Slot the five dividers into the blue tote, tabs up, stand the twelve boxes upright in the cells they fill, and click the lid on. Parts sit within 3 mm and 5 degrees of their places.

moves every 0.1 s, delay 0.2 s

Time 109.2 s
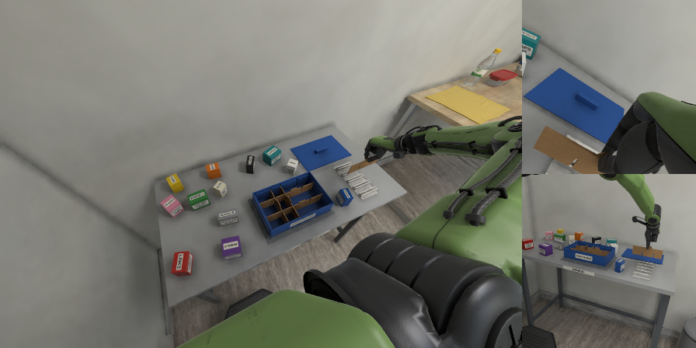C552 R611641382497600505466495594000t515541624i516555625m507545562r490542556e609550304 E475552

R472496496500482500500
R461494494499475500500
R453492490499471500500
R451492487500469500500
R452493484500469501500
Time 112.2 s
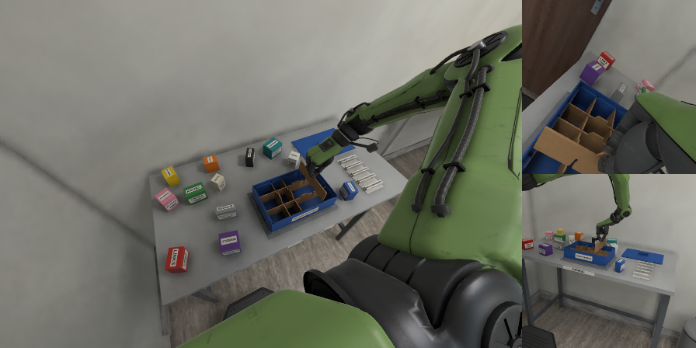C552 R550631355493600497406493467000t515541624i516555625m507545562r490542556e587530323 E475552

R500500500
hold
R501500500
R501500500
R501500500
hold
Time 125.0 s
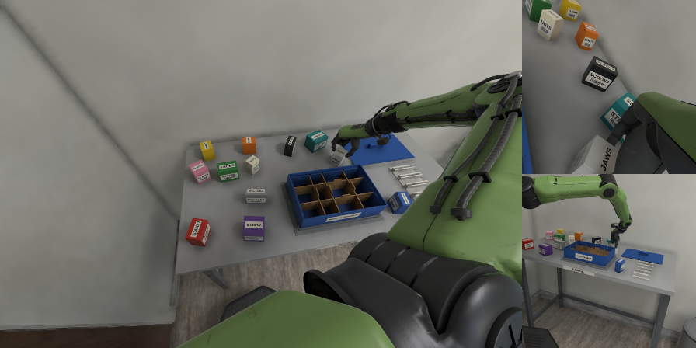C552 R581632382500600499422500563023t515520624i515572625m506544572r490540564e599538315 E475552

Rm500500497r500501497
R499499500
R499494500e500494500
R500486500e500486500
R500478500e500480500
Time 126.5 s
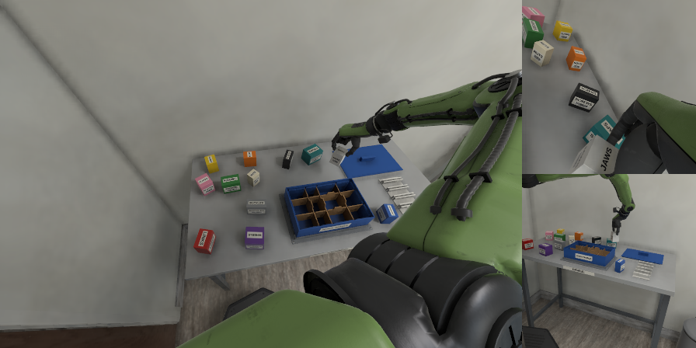C552 R581630383499600499422500563023t515520624i515572625m506544567r490541559e599538315 E475552

hold
R500500500
hold
hold
B499500499
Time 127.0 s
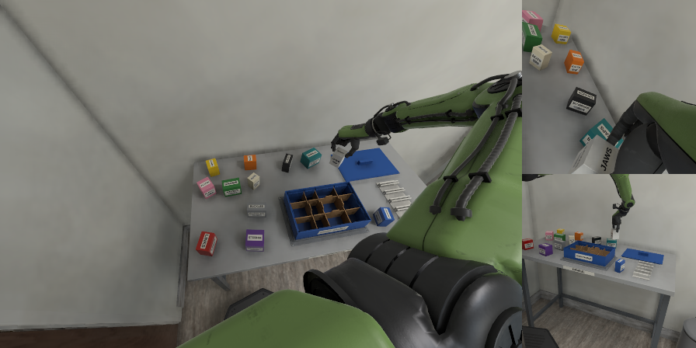C552 R580632382500600499422500563023t515520624i515572625m506544567r490541559e599538315 E475552

B490500492
B475500481
R502499497 B461501469
B457501464
R503497495 B462501468
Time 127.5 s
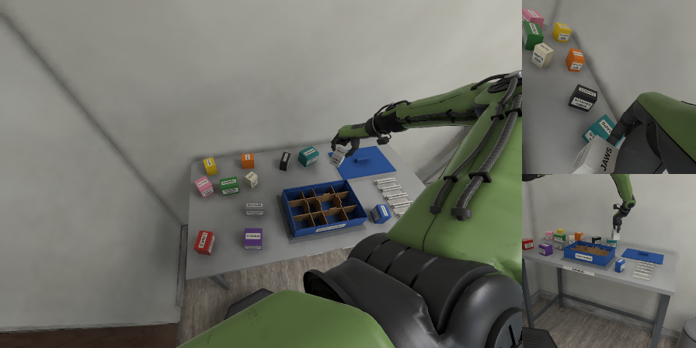C552 R581632382500600499422501563023t515520624i515572625m506544567r490541559e600538312 E475552

B476501481
R495501505
hold
hold
hold
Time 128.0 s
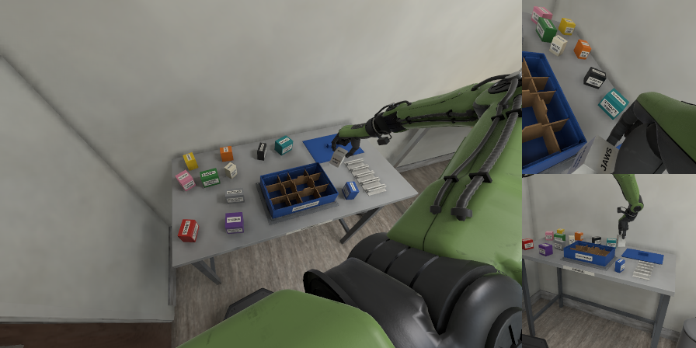C552 R580631383499600500422500563023t515520624i515572625m506544567r490541559e599538316 E475552

hold
hold
R499500501
hold
hold
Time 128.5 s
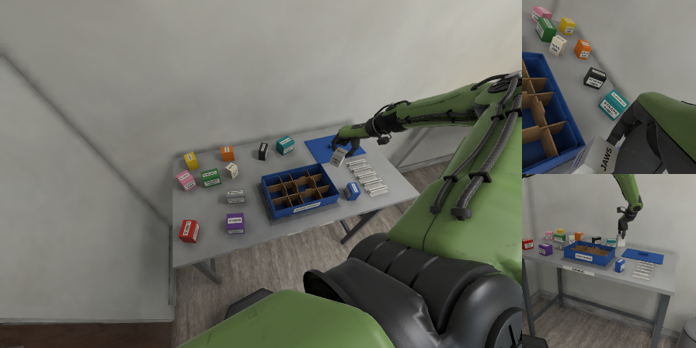C552 R580631383500600499422500563023t515520624i515572625m506544567r490541559e599538315 E475552

hold
R490500494500494500500
R477502488500488500500
R464504480500481500500
R457505474500476500500
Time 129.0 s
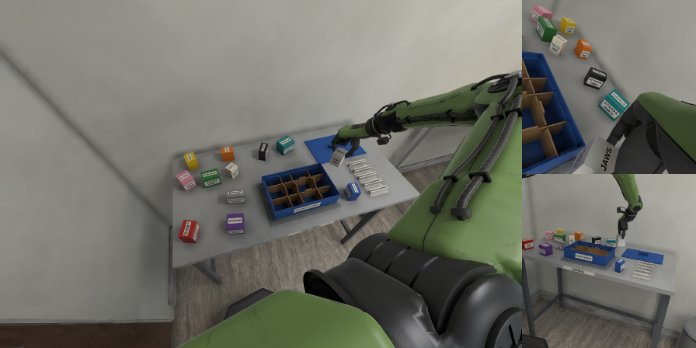C552 R579632382500600499421500561023t515520624i515572625m506544567r490541559e598538315 E475552

R455505468499474500500
R455505465499473500500
R457505463500473500500
R458504461500473500500
R459504458500474500500
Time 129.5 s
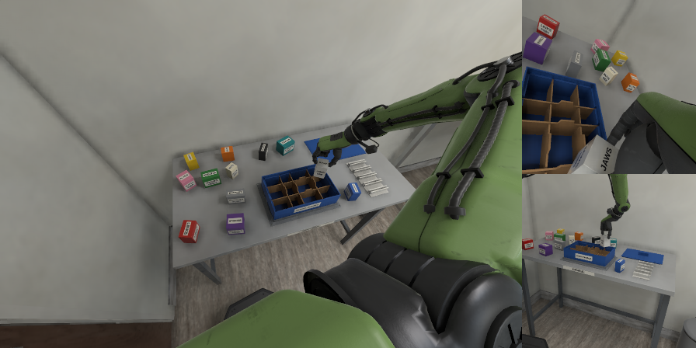C552 R559634369501600499403501525023t515520624i515572625m506544567r490541559e594534319 E475552

R462504456500475500500
R470503461499479500500
R480501470499484501500
R490500484500491501500
R497500494
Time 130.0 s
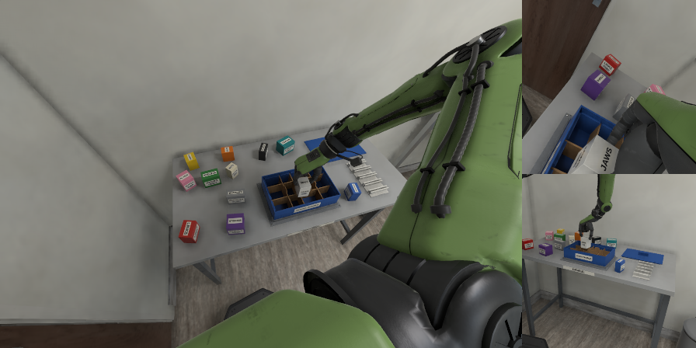C552 R540637349502600499402501480023t515520624i515572625m506544567r490541559e584528325 E475552

hold
R500499500499500500500
hold
hold
R500501500
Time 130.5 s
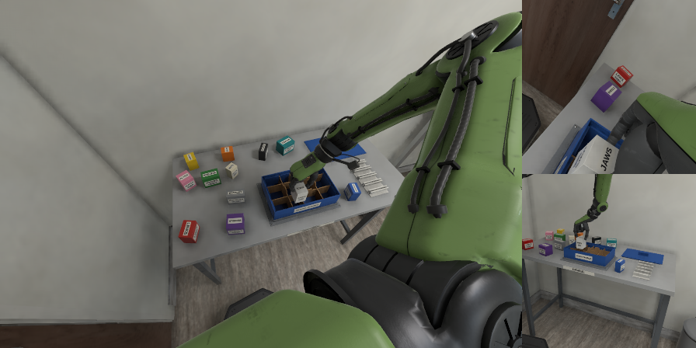C552 R537637345501600499404501472023t515520624i515572625m506544567r490541559e582527325 E475552

R500505500e500505500
R500511500e500511500
R500514500e500515500
R499511501e500510500
Re500504500
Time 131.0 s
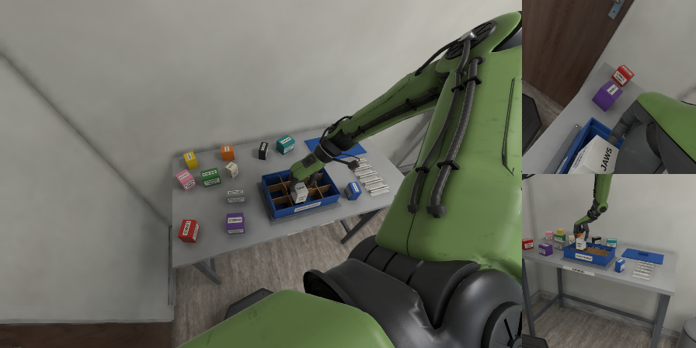C552 R537637345501600499404501472023t515520624i515572625m506544567r490541559e583527326 E475552

hold
R500499499
hold
hold
R500499501
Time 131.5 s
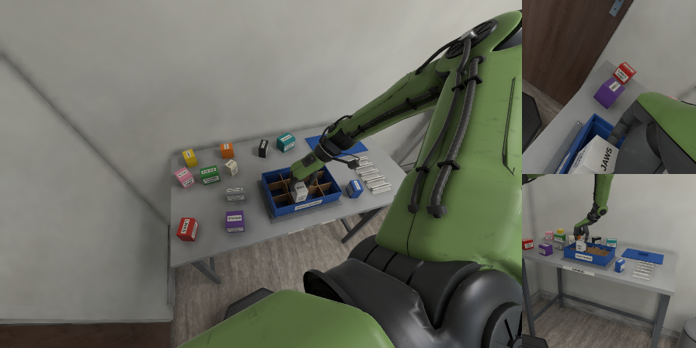C552 R537636345501600499404501472023t515520624i515572625m506544567r490541559e583527326 E475552

R499497502
hold
hold
hold
hold
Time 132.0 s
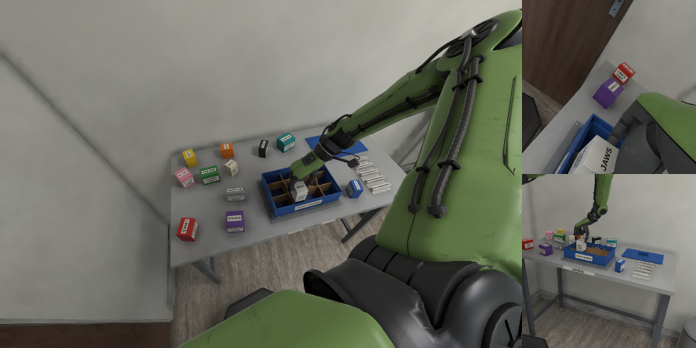C552 R537636345501600499404500472023t515520624i515572625m506544567r490541559e582527325 E475552

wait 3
R500501499
hold
R500502500
hold
R500502500
R499502500
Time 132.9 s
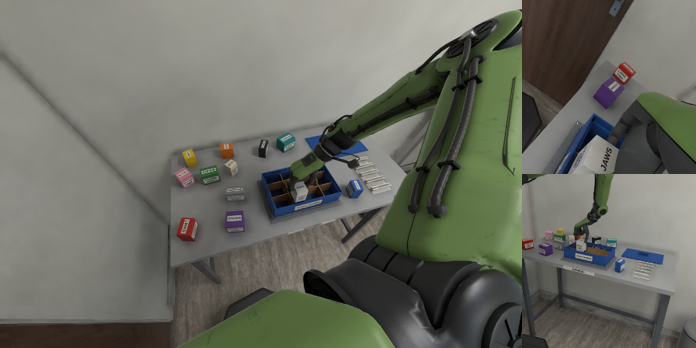C552 R537636345501600499404501472023t515520624i515572625m506544567r490541559e582527325 E475552

R499504500
R499504500
R500503500
R500503500
R500504500
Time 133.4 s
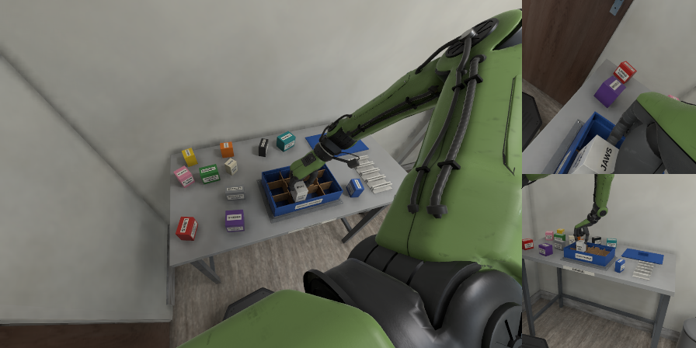C552 R537636345501600499404501472023t515520624i515572625m506544567r490541559e582527325 E475552

R500505500
R500505500
R500505500
R500505500
R499505500
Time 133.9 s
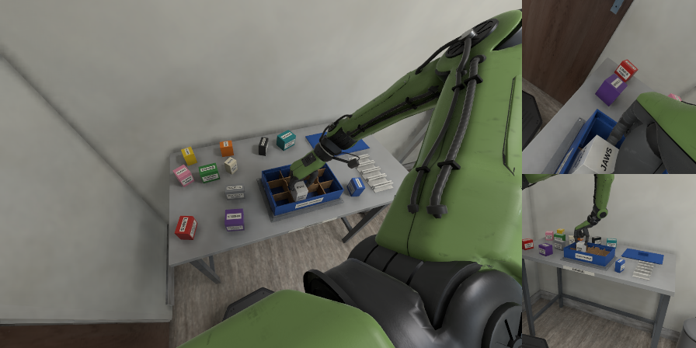C552 R537636345501600499404501472023t515520624i515572625m506544567r490541559e582527325 E475552

R499505500
R499505500
R500505500
R500505499
R500506499e501506500
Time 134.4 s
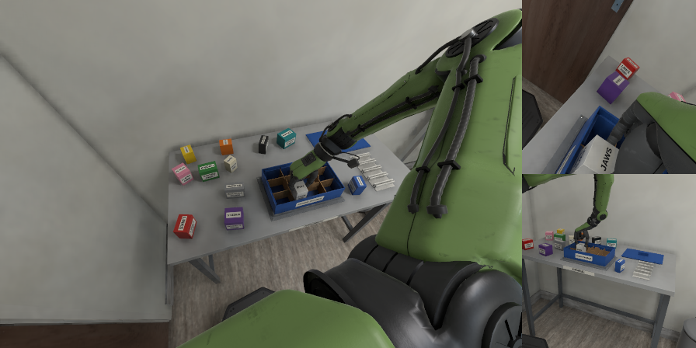C552 R537636345501600499404501472023t515520624i515572625m506544567r490541559e582527325 E475552

R500506500e501506500
R500506501e500506500
R500505501e500505500
R499505500e500504500
R499504499e500505500
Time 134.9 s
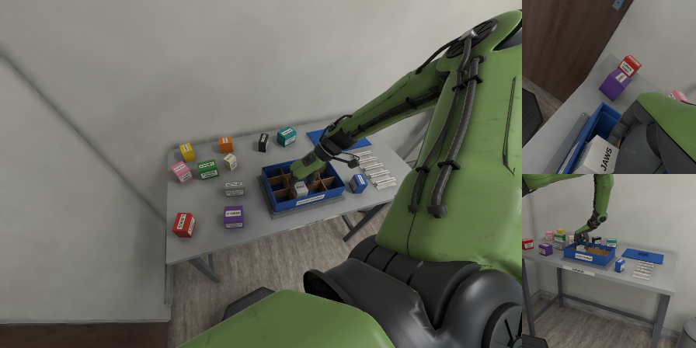C552 R537636345501600499404501472023t515520624i515572625m506544567r490541559e582527325 E475552

R499504499e500504500
R500504500e501504500
R500505500e501505500
R500504500
R500504500
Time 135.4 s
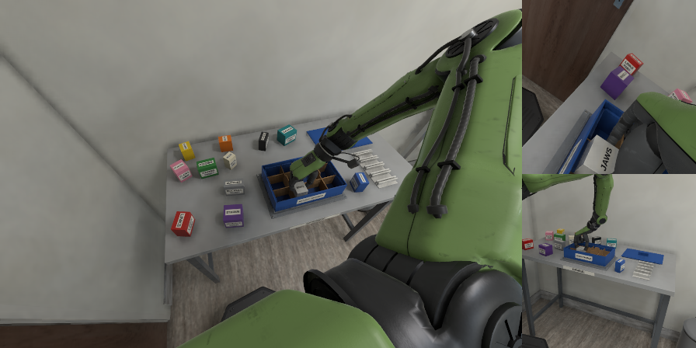C552 R537636345501600499404501472023t515520624i515572625m506544567r490541559e582527325 E475552

R500503500
R500503500
R500502500
R499502500
R499502500
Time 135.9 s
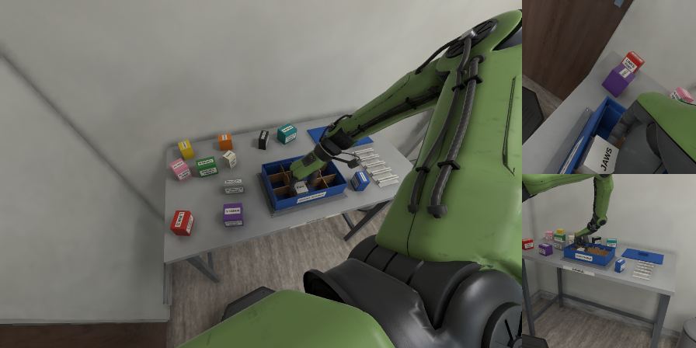C552 R537636345501600499404501472023t515520624i515572625m506544567r490541559e582527325 E475552

hold
hold
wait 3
R500501500t500503500i500497500
Rt500501500i500499500
Rt500499500i500501500
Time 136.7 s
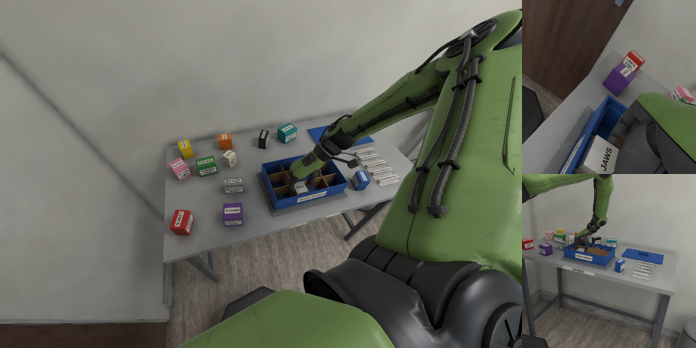C552 R537636345501600499404501472023t515520624i515572625m506544567r490541559e582527325 E475552

Rt500497500i500503500
Rt500496500i500504500
hold
Ri500503500m500500502r500500501
Rm500500504r500499504
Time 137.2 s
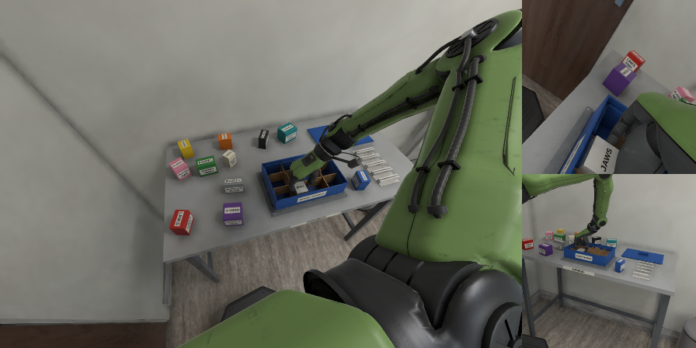C552 R537636345501600499404501472029t515516624i515576625m506544567r490541559e582527325 E475552

Rm500500505r500499505
Rm500500504r500499505
Rm500500503
Rm500500502r500500502
hold
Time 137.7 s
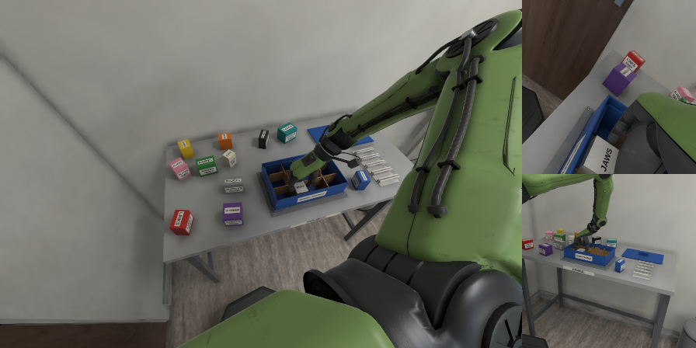C552 R537636345501600499404501472030t515515624i515578625m506544573r490540565e582527325 E475552

hold
R500498500
R500491500e501491500
R500483500e501483500
R500479499e501479500
R500482499e501482500
R500490499e501489500
